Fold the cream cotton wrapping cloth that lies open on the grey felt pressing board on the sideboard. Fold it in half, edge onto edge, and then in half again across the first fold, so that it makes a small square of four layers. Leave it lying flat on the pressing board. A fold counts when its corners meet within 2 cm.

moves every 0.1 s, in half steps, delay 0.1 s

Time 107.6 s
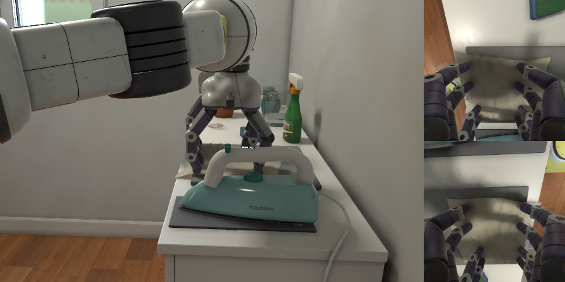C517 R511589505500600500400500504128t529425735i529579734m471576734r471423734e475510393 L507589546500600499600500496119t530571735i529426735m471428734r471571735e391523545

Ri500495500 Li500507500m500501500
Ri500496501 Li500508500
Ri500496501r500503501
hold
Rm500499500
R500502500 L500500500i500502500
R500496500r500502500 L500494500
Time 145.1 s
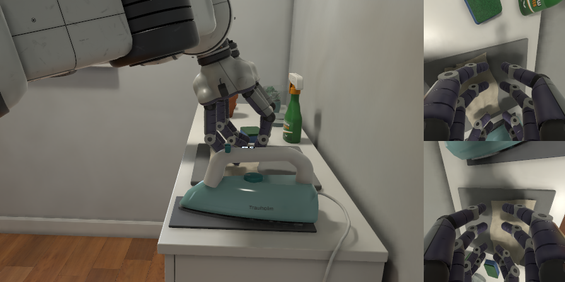C517 R521577502536593499407536502039t529467735i529533734m471532735r471468735e477498387 L529583546535593491592464482030t530528735i529472734m471472734r471527735e384528555

R424428456500500510500 L489474498496462508500t500515500r500516500
R418442451497500512500 L489474498494462509500
R414450449497500512500 L486476498494462509500
R413454447498502514500 L484472499494464509500
R410454444496502515500 L482472496494464509500
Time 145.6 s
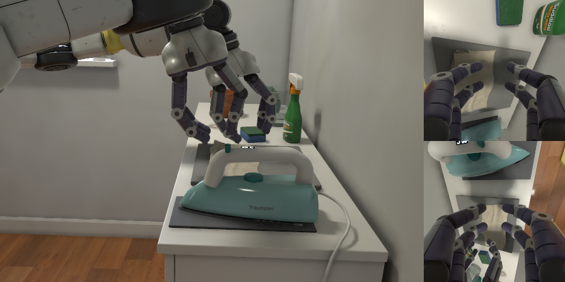C517 R500560491531595501405531502040t529467735i529533734m471533735r471467735e480487374 L526577546531595498594470518061t530543735i529457734m471457734r471544735e385523554

R410456444496500515500 L478478494494464509500
R410462444496500515500e503472463 L475484493495462511500
R411466438496502515500 L474488491495462511500
R415468436496502515500 L475490489494464509500
R415474433496500515500 L473498487494464509500
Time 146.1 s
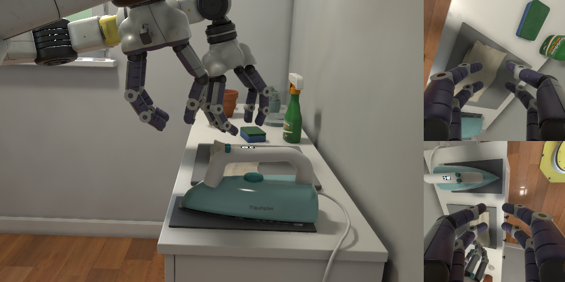C517 R476550475523597502403523503040t529467735i529533734m471533735r471467735e483479360 L519571545524597503583478551061t530543735i529457734m471457734r471544735e385519553

R414480431493500515500 L474502484495464511500
R416482427493500515500 L476502477495464511500
R418486426496500515500 L481502474493464510500
R419490425496500515500 L487504472493464510500
R422492426496500515500 L493506470494464512500
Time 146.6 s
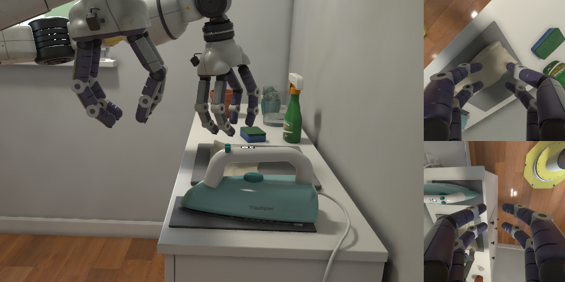C517 R454545456515599502401515502040t529467735i529533734m471533735r471467735e485476347 L513571540517598505562486578061t530543735i529457734m471457734r471544735e385518552

R428494431495502513500 L498506470495462511500
R435496436495502513500 L501506467494462509500
R444498446495500513500 L502504472494462509500
R452498453496500515500 L502506479494462509500
R463498462495500513500 L502504482496464508500
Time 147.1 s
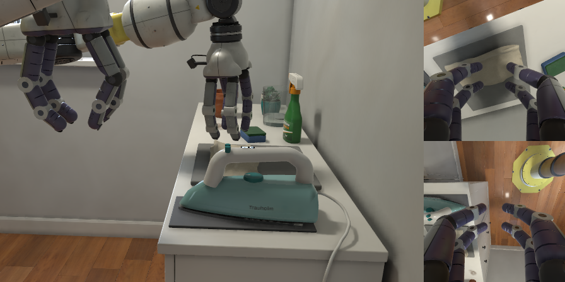C517 R437544440507600502400507502040t529467735i529533734m471533735r471467735e486475337 L512573533507600503531495595061t530543735i529457734m471457734r471544735e391517543

R469498468495500511500e503502480 L502504482496466508500
R478498479496500508500e502500486 L502502486497470507500
R487498485497500507500e501502492 L502502489497476507500
R493500493 L501500492498484504500
L500502497500490503500
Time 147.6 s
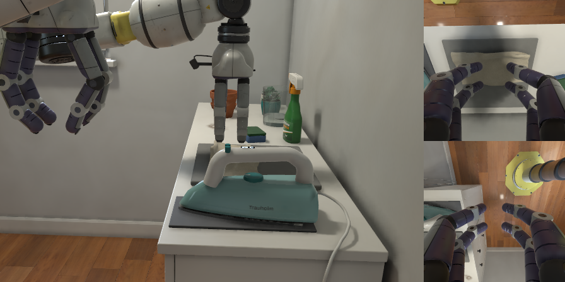C517 R430543433501600500400501502040t529467735i529533734m471533735r471467735e487476332 L512574528500600500504500600061t530543735i529457734m471457734r471544735e397515534

L500500497
L500500497502498499500
hold
hold
L503512500
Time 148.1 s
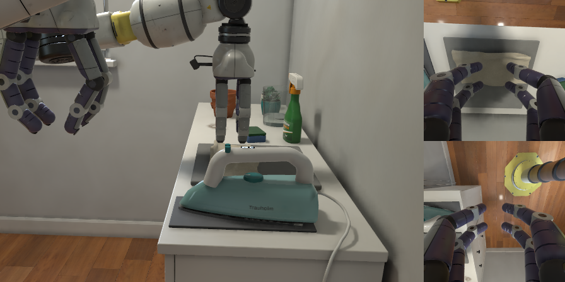C517 R430543433500600500400500502040t529467735i529533734m471533735r471467735e487476332 L512574528500600500500500600061t530543735i529457734m471457734r471544735e397515532

L503526500
L501540502
L500544500
L500542500
L500538500
